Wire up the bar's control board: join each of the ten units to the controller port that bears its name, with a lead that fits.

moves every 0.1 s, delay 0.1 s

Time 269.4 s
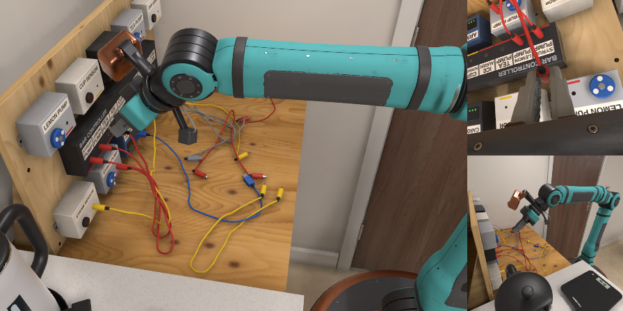C540 R442615414434571526464500407012

R472493498499487500500
R474496501500492500500
R479497502
R484498503
R490498502
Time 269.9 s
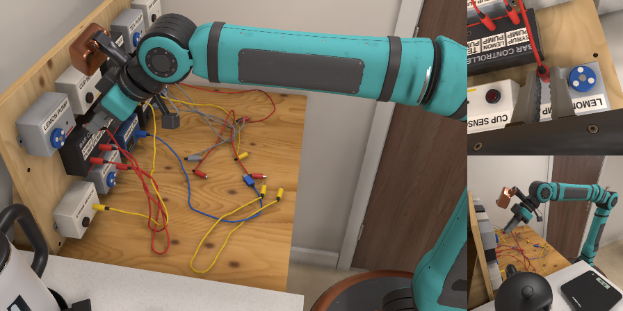C540 R432613413431571514480500402012

R495498501
hold
hold
hold
R500499499
R499498500
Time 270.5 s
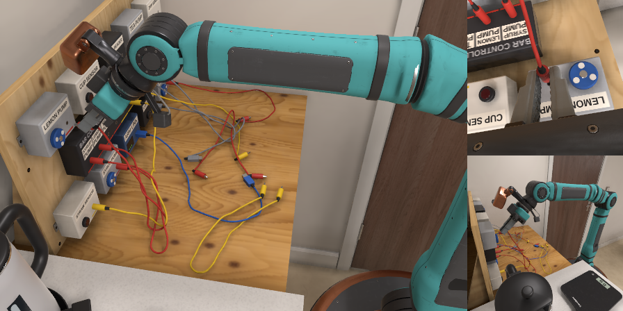C540 R429612414431571514481500402012

R498498500
R497498500
R496498500
R496498500
R496497501
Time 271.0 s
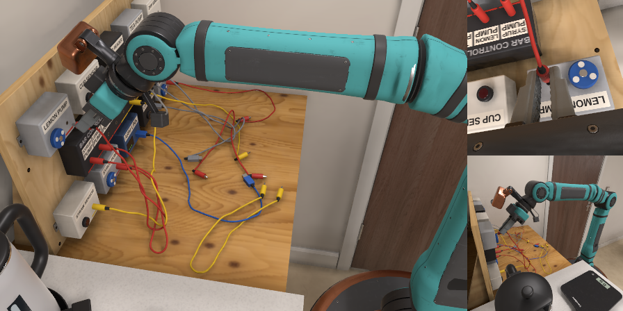C540 R428612414431571514481500402012

R496497501
hold
R498498500499500500500
hold
hold
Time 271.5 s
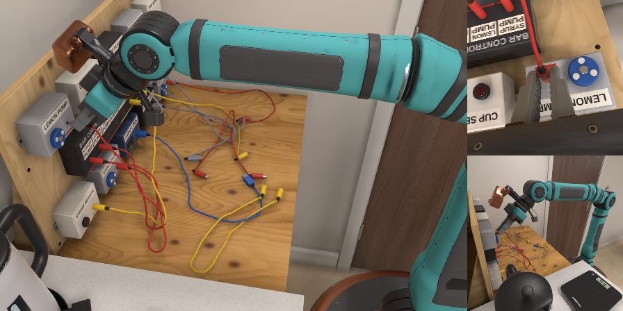C540 R426612414431571514481500402012

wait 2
R501499500
R500499500
R499499500
R498499500
R498499500
R497499500
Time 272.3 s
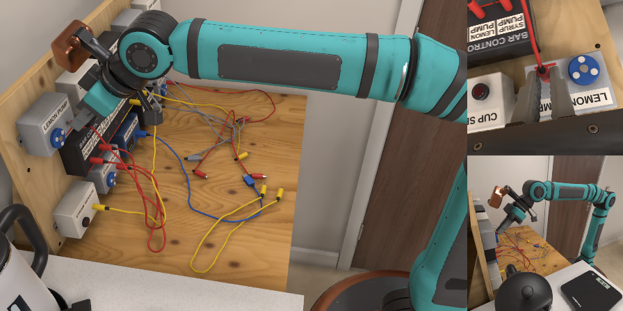C540 R425612415431571513481499402012

R497499501
R497499501
R497500501
R497500500
hold
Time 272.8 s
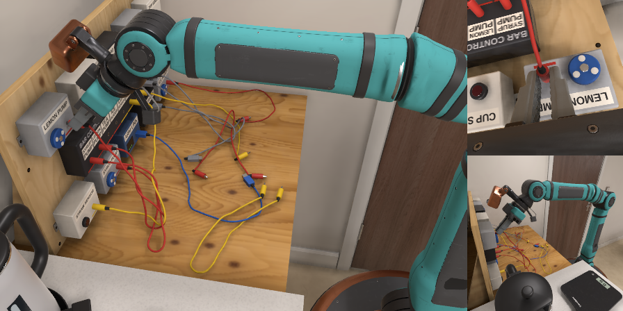C540 R424612415431572513481499402012

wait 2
R497500501
R496500501
R495500501
R494500501
R493500501
